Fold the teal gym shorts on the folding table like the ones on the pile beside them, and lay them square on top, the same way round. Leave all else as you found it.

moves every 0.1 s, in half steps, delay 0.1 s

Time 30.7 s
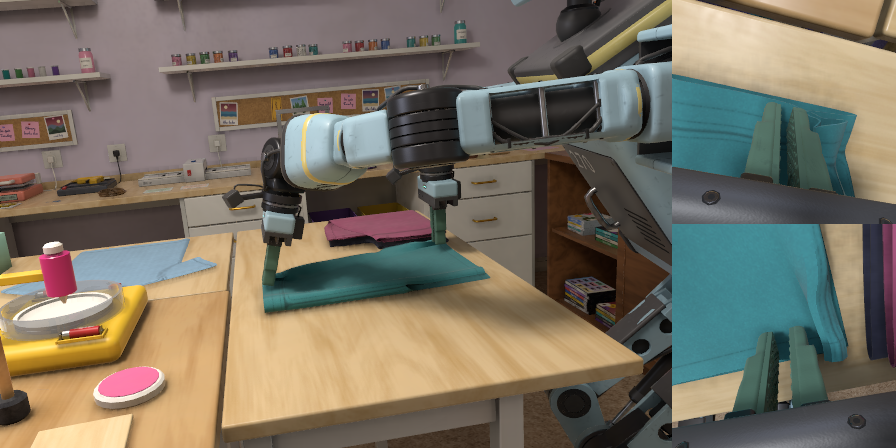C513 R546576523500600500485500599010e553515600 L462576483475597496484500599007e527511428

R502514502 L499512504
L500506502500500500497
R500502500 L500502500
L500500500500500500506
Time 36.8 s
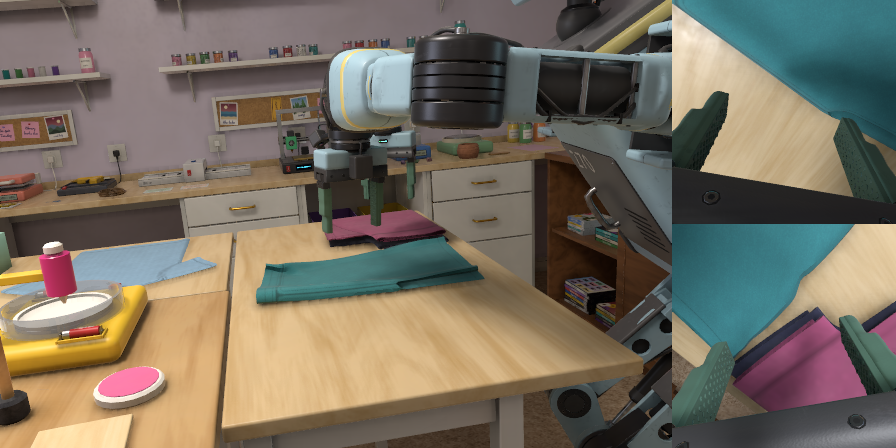C513 R521552528500600500404500528080e552502599 L502552474495600500591505542080e531497402

R482498490500478500500 L529500500499524496500
R481498492500480500500 L527498499498522498500
R483498493500480500500 L526498501498520498500
R485498493500482500500 L524498503500520498500e500492498
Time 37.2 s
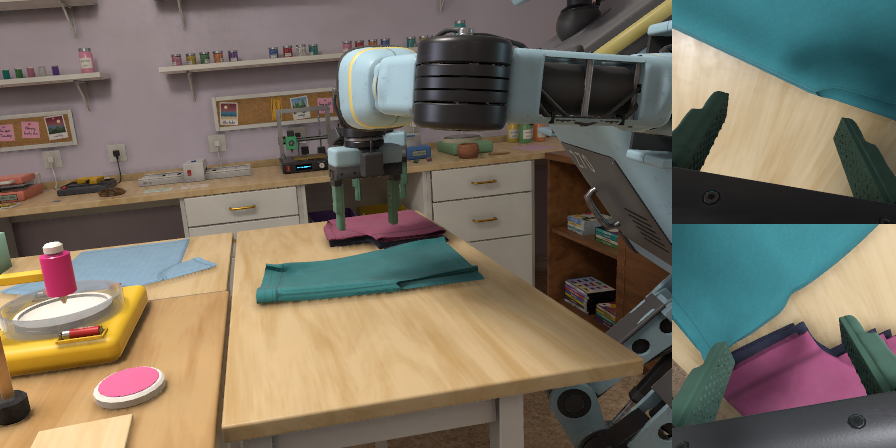C513 R517551525500600500401500512080e550502596 L508551474497600500597503525080e532498400

R485500493500484500500e494492489 L522500504501518496500
R487500493500486500500e496492491 L518500504498516498500
R487498495500488502500 L515500505498514498500
R491504496500488500500 L516504503498512498500
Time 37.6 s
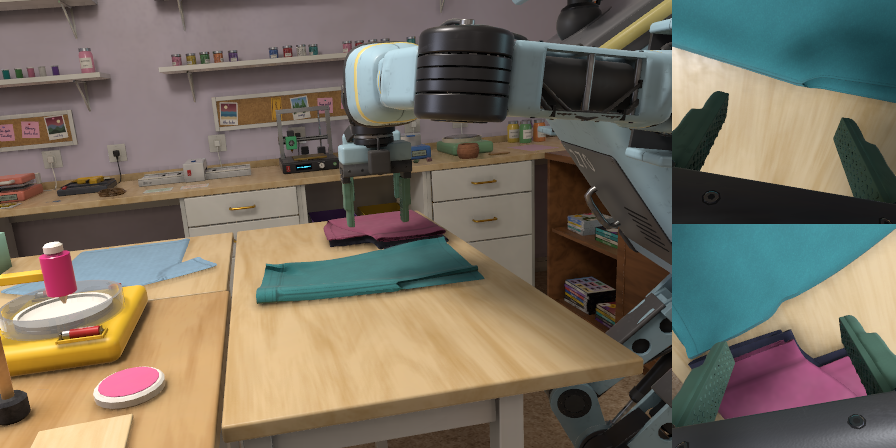C513 R514551524500600500400500500080e549501593 L513552475499600500599501511080e532496400

R491498496500490500500 L511498504500510498500
R495500497 L508498502
R498500498 L504500501500502500500
L500500500
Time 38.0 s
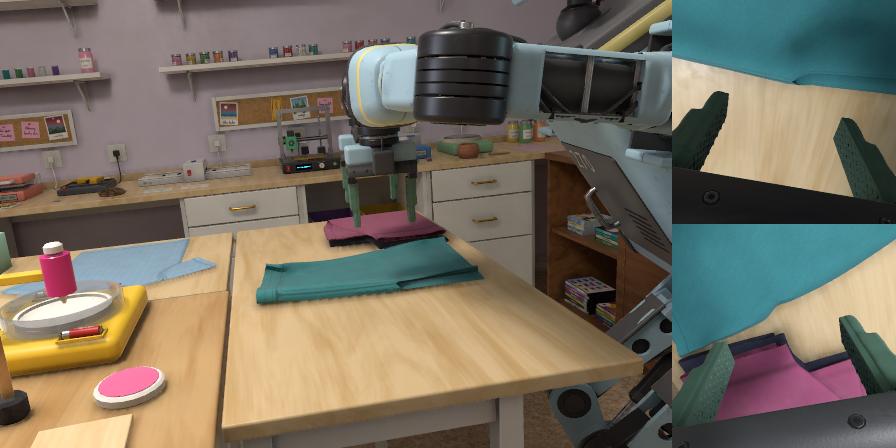C513 R513551523500600500400500495080e548502592 L515551475500600500600500506080e532496400

hold
hold
R500506500 L500506502
R500512498 L502512502
R501518496 L501516504
